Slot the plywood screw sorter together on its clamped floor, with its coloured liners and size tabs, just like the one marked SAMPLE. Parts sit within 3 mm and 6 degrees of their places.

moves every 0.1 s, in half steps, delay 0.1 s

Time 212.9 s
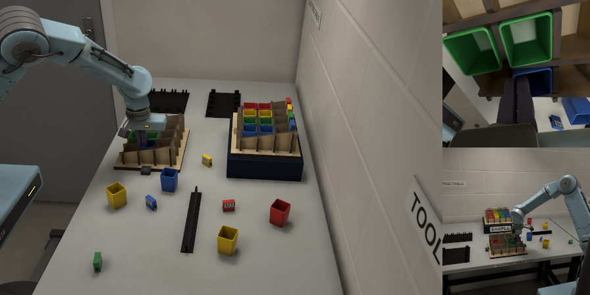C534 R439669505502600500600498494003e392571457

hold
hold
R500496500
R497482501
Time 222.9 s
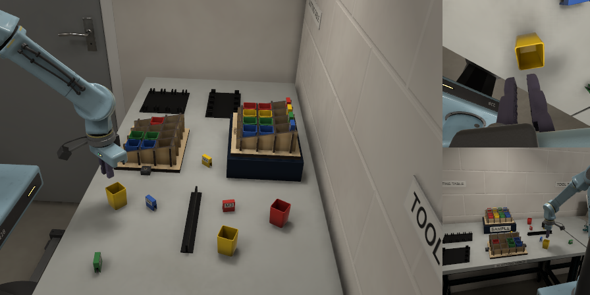C534 R425661458500600499572500431013e367555440

R507534509500504500500
R506540507501504498500
R503540503
R503536499500502500500
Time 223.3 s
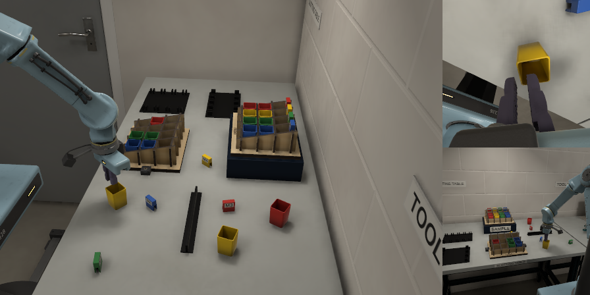C534 R426669459500600500571500429013e373559440

R503524497
R503512497
hold
R501500498
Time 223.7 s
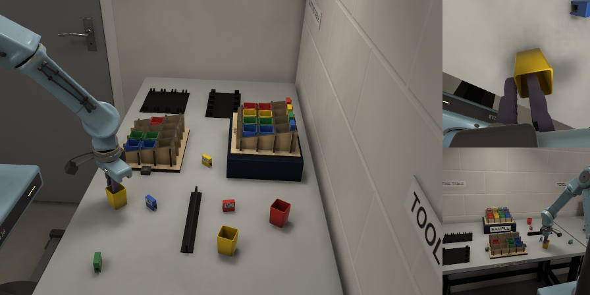C534 R426672459500600500570500429013e376560440

hold
hold
R500500500500500500487
hold
hold
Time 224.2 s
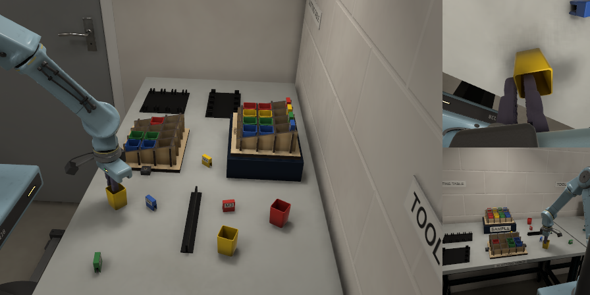C534 R427672459500600500570500429003e376560440

hold
hold
hold
R500498500
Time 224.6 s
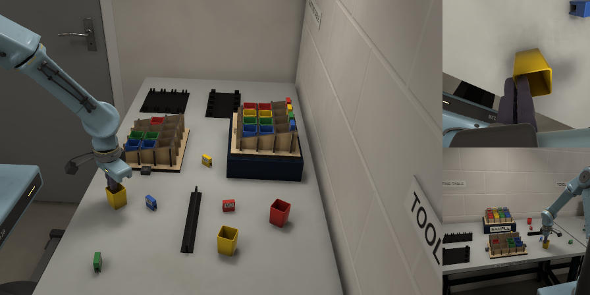C534 R427672459500600500570500429002e376560440

R500482500
R501464503500498500500
R504448517500496500500
R507440534500490500500
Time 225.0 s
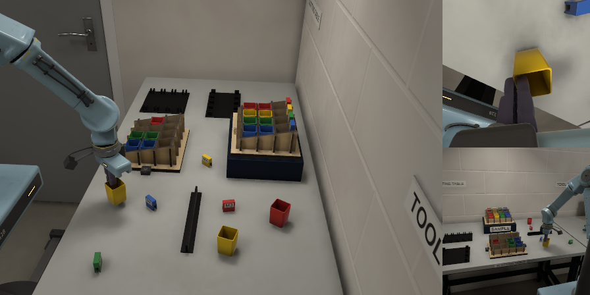C534 R427665460500600500571500430002e372558441

R513448556500482500500
R517464577500476500500
R522474601500472500500
R523476614500468500500
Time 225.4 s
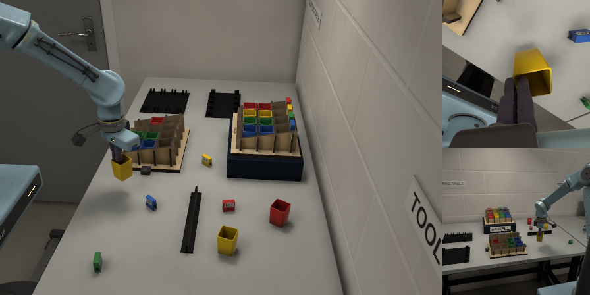C534 R430656476500600500582500443002e372557447

R524476617500464500500e540522533
R524478617500464500500
R525478618500464500500
R525478620500466500500
